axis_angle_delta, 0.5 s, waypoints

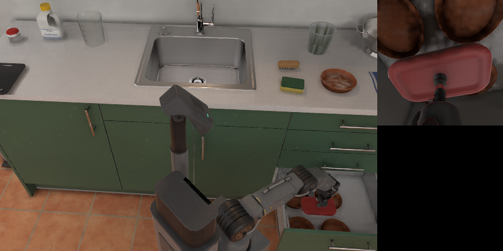R 649 -79 107, 0 0 -100, 72 -70 0, 0. Base. Camera -443 -373 1681, 43 54 -72, 77 -64 -1

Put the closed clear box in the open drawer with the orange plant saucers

position: 0.1 0.1 -1.7
base: 0.0 0.0 0.0
